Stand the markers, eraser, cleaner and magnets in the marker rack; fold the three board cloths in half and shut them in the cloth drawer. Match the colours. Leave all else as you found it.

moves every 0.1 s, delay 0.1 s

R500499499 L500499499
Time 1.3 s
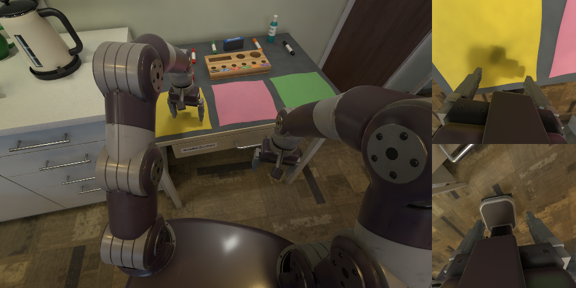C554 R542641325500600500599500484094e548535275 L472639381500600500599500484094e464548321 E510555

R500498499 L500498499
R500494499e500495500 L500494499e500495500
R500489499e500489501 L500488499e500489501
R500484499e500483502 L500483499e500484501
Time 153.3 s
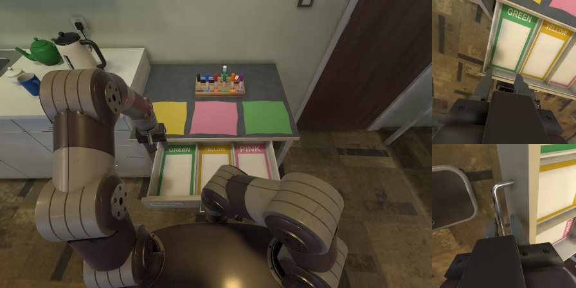C554 R500721319499593537497463593030e506600292 L442662361499600506599500514051e447552310 E500554

R502471501 L496513523499493500505
R501475500 L497513524499493499500
R500482500500500500524 L497514523499493499500
R498487506502502500500 L496514523500493500500
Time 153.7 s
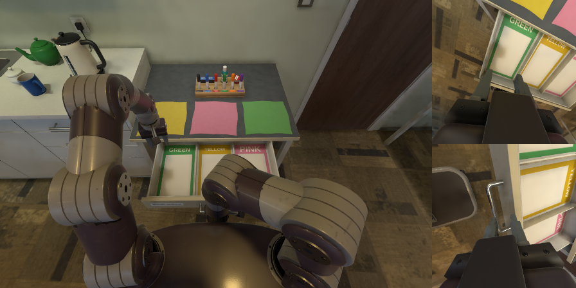C554 R500710319499593537497463593030e507589292 L440668371500600504597499524051e446561319 E500554

R495491515504506500500 L496513523500493500500
R492492525506510501500 L496512524500493500500
R489489533508514501500 L496513524499492500500
R489486535508516501500 L496513524499492500500
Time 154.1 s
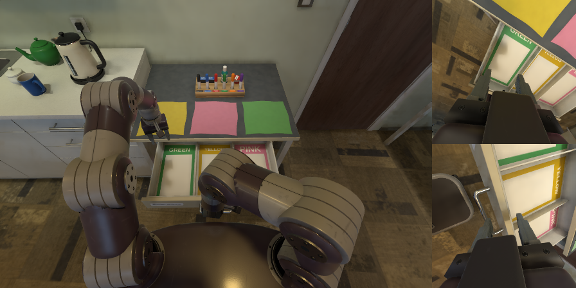C554 R497706327502590543507457590054e506586293 L438674381500600502594500534056e445570327 E500554

R491486533507516501500 L496513522500493500500
R493487529506516501500 L498513518500495500503
R494488525505516501500 L500515514500496500500
R494489523503517501500 L503516509501497500496
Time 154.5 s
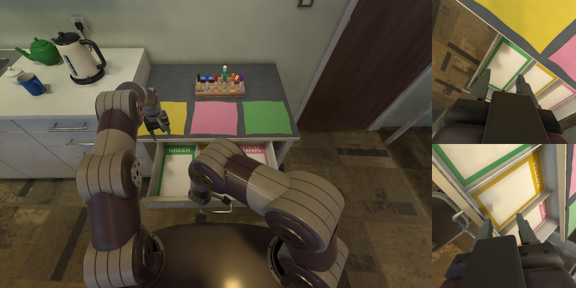C554 R493701340512586549528449581054e502585298 L436680390500600500590500543059e444581333 E500554

R494490521502517501500 L506517503
R494492517500516502500 L507516501
R493493514499515502500 L507516500500500500506
R492494511497515503500 L506512500
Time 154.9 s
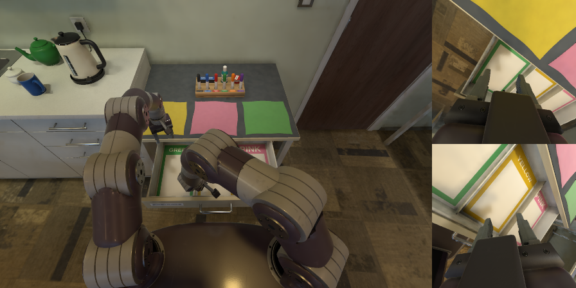C554 R490697349522586546548449571054e498584303 L438688392500600500589500545054e445588336 E500554

R491495508496515504500 L504508499
R489495506495515505500 L502504499
R487496503494514506500
R484497502492513507500
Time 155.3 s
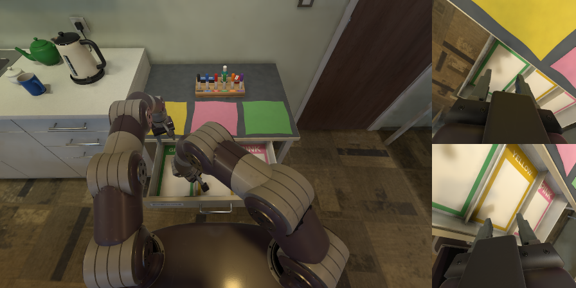C554 R485696352526590535566457562054e496583308 L440691392500600500589500545055e445592337 E500554

R480497501491512508500
R476496500491511509500
R473496498490510511500
R469494497489509513500
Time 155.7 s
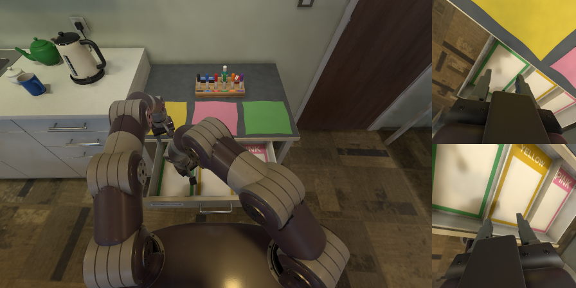C554 R476694353520596518580473553054e495584312 L440691392500600500589500545055e445592337 E500554

R467492498489508514500
R469491499491507513500
R475493499493505510500
R485495499496502506500
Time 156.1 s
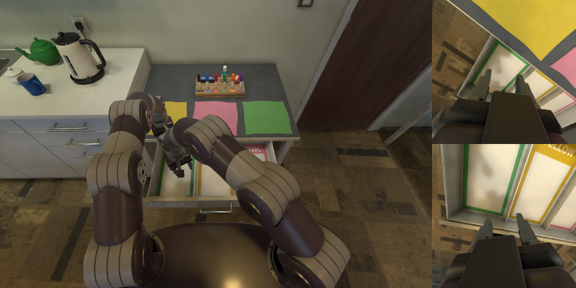C554 R462691352504600503589496546054e495585315 L440691392500600500589500545055e445592337 E500554

hold
hold
R502499499500500501500
hold
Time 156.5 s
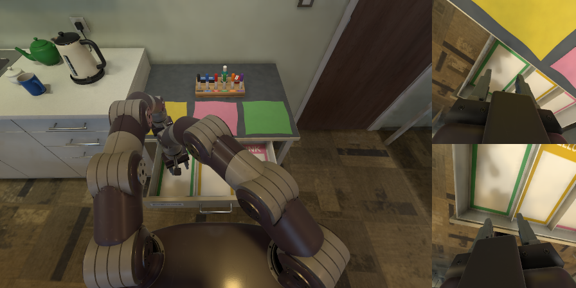C554 R459691352500600500589500545054e495586315 L440691392500600500589500545055e445592337 E500554

hold
L502498499
hold
hold
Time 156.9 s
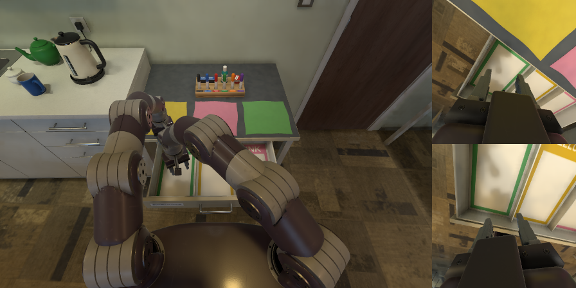C554 R459691352500600500589500545054e495586315 L440691392500600500589500545055e445592337 E500554

L501499498
hold
B501501498
L501499499 B507504490
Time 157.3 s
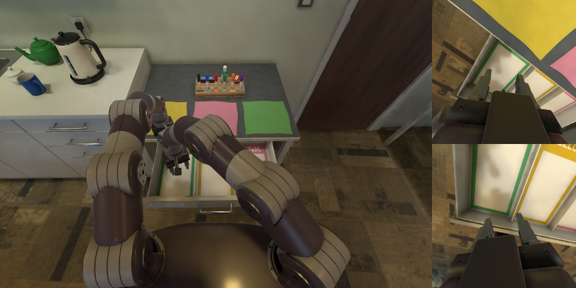C554 R459691352500600500589500545054e495586315 L440691392500600500589500545055e445592337 E500554

B517510477
B529517463
B539522450
B547526440
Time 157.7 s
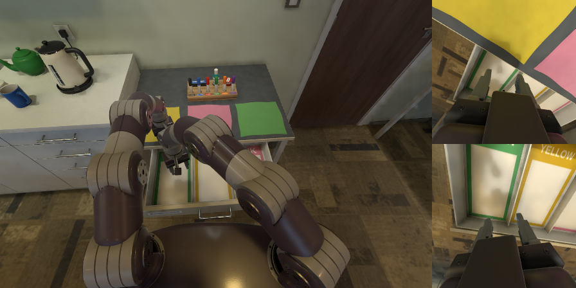C554 R459690354499600501589500545054e495586315 L439691393500600501589500545055e444592335 E500554

B553529432
B556530428
B557530427
B554529430
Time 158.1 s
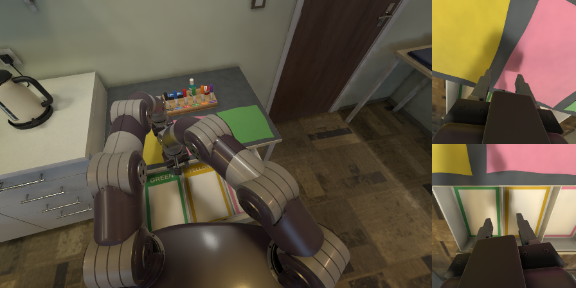C554 R460691353500600500589500545054e496586313 L440691392500600500589500545055e446592333 E500554

B551528434
B544524443
B535520454
B524514467
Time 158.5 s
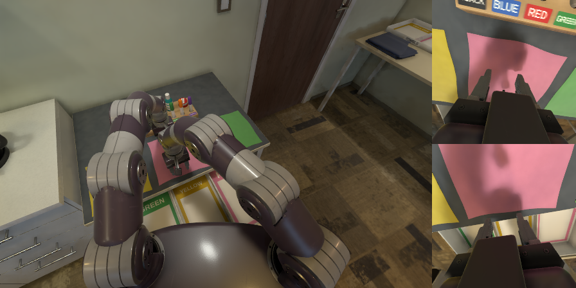C554 R460691352500600500589500545054e496586312 L441691391500600500589500545055e446591333 E500554

B513508482
hold
hold
hold
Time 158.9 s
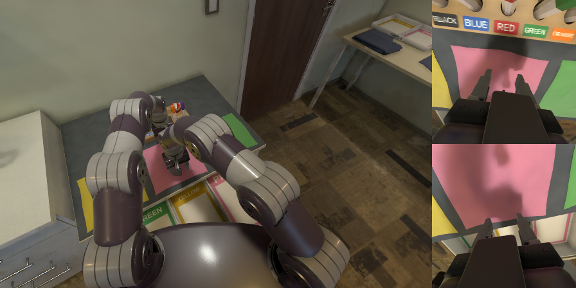C554 R460691352499600500589500545054e496585315 L440691391500600500589500545055e446591336 E500554

hold
hold
R500502500 L500501500
R500505498 L500502499
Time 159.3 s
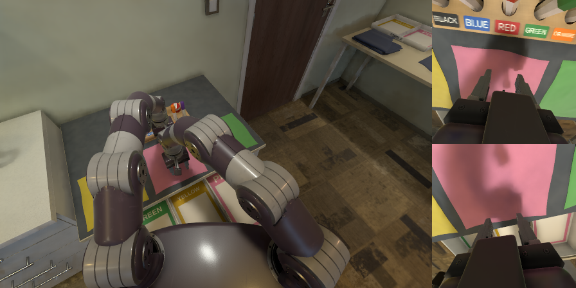C554 R459691352500600500589500545054e495586315 L440691392500600500589500545055e446592336 E500554

R499510498 L499506499
R498515500 L498511500
R497516502500499500500 L497514502
R498515501 L497514502500499500500
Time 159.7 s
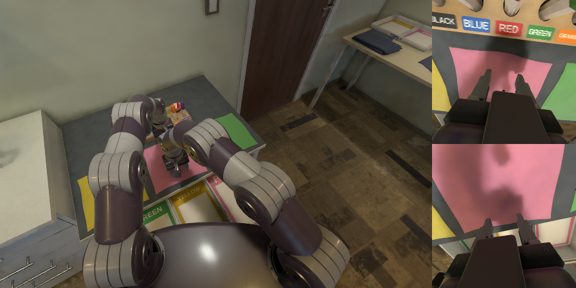C554 R458696353500600500589500545054e494590316 L439695393500600500589500545055e445595337 E500554

R499512500 L499511501
R500509499 L500509499
R501505499 L501507498
R501503499 L501506498
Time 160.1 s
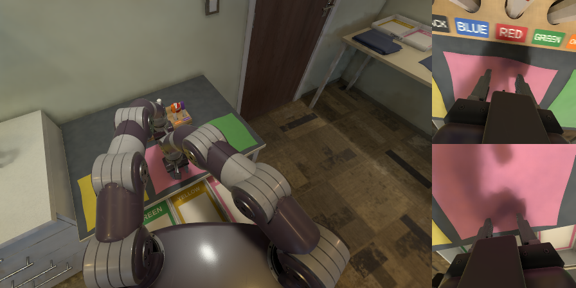C554 R458701353500600500589500546054e493595317 L438700393500600500589500546055e444600338 E500554

L501504499
L501502499
hold
L501499499
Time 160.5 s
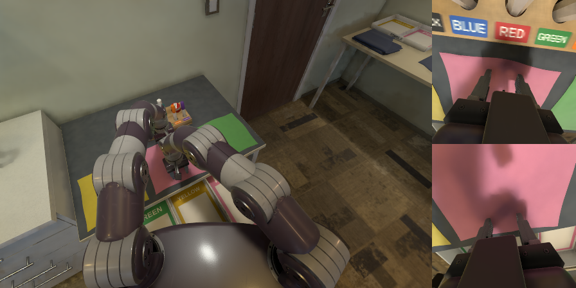C554 R458702353500600500589500546054e493596317 L438703393500600500589500546055e444602338 E500554

hold
hold
hold
R501500499 L501501499
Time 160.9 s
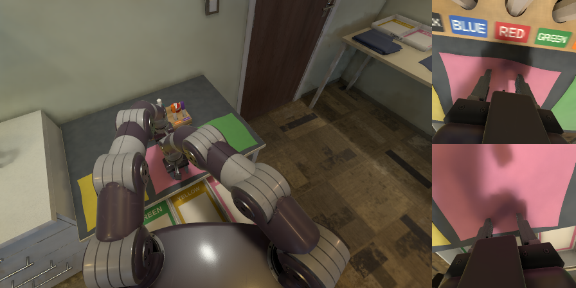C554 R458702353500600500589500546054e493596317 L438702393500600500589500546055e444602338 E500554

R501501499 L501502499
R501502499 L500502499
R501502499 L500502499
R501502499 L501502499
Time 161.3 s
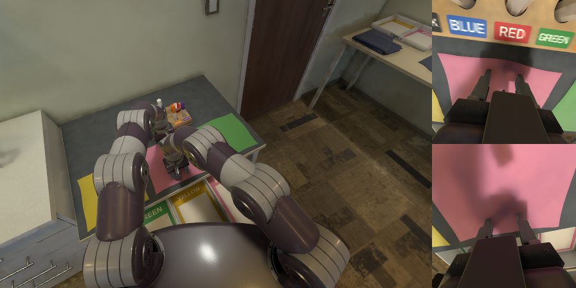C554 R458703353500600500589500546054e493597317 L438703393500600500589500546055e444603339 E500554

R501503500 L501503499
R501503500
R501503500500500500494 L500502499500500500494
hold
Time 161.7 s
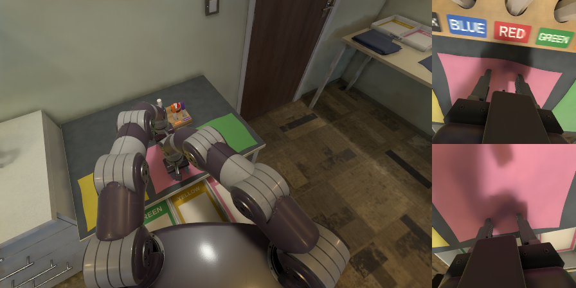C554 R458704354500600500589500546054e493598318 L438704394500600500589500546055e444603340 E500554

hold
hold
R501502499500500500493 L501502499500500500493
hold
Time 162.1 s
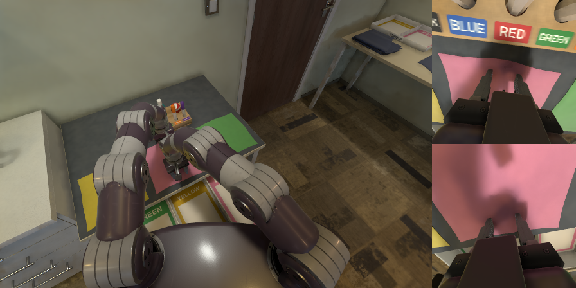C554 R457704354500600500589500546043e493598318 L438703394500600500589500546044e444603339 E500554

R501502499500500500493 L501502499500500500493
hold
R501502499500500500493 L501502498500500500492
hold
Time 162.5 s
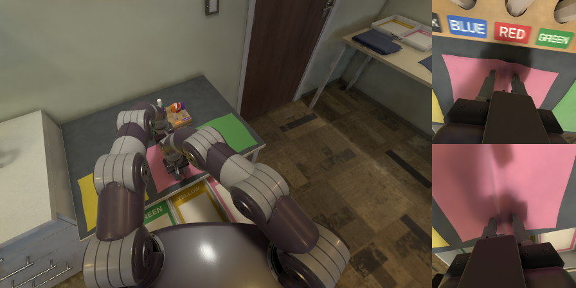C554 R457703354500600500589500546031e493598318 L438703394500600500589500546031e444603339 E500554

R501503499500500500493 L501502498500500500493
hold
R502502499500500500493 L501502498499500500493
hold
